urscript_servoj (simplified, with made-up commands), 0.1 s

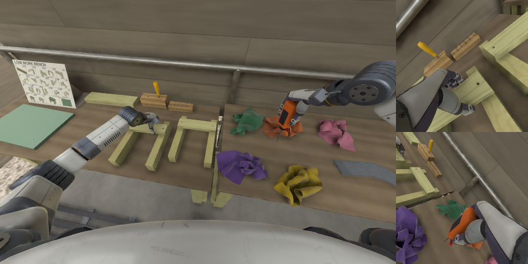R joints 49 81 -37 124 76 -70 26, 476 -333 329, 0 0 -100, 97 26 0, 38, tips 12 16 128, 21 69 129, 2 68 125, -10 42 58, -22 41 53. L joints 41 43 -51 86 41 -55 26, 631 254 80, 0 0 -100, -98 18 0, 57, tips 21 -10 127, 26 -83 126, 3 -82 127, -12 -94 122, -27 -95 107. Torso joints 740. Base. Head 0 52. Camera 125 -1 685, 62 0 -79, 0 -100 0
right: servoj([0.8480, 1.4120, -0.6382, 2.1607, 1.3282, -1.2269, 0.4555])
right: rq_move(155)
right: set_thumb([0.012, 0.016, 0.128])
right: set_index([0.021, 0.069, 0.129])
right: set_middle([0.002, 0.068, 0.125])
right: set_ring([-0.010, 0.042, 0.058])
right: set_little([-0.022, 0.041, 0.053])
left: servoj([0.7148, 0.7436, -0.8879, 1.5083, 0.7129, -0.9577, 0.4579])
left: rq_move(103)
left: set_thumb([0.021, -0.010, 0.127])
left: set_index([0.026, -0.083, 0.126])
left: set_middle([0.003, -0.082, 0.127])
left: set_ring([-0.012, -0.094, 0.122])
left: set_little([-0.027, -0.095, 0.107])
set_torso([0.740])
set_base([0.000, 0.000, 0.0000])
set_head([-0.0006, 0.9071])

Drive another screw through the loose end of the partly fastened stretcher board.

right: servoj([0.8515, 1.4091, -0.6368, 2.1616, 1.3282, -1.2331, 0.4569])
right: rq_move(195)
right: set_thumb([0.012, 0.037, 0.126])
right: set_index([0.021, 0.063, 0.128])
right: set_middle([0.004, 0.053, 0.118])
left: servoj([0.7120, 0.7488, -0.8883, 1.5088, 0.7194, -0.9509, 0.4479])
left: rq_move(140)
left: set_thumb([0.022, -0.021, 0.126])
left: set_index([0.025, -0.077, 0.126])
left: set_middle([0.003, -0.077, 0.126])
left: set_little([-0.028, -0.095, 0.107])
set_base([0.000, 0.000, 0.0001])
set_head([-0.0029, 0.9071])
